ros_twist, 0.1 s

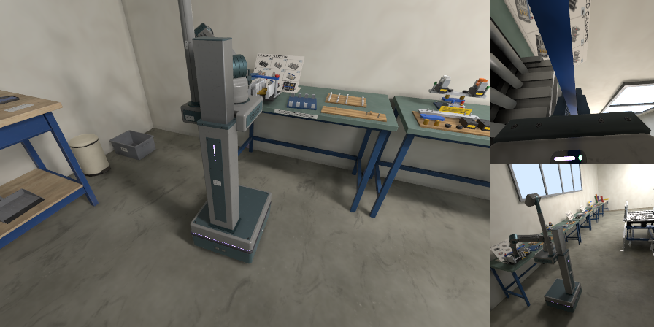R 658 63 170, 79 -62 -2, 2 -1 100, 14. Base. Camera -1023 -458 569, 77 28 -57, 34 -94 0

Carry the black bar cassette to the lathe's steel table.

twist: {linear: {x: 0.000, y: 0.000, z: 0.000}, angular: {x: 0.00, y: 0.00, z: 0.00}}
gripper: {position: 0.000}
cmd_vel: {linear: {x: -0.075, y: 0.000}, angular: {z: 0.01}}
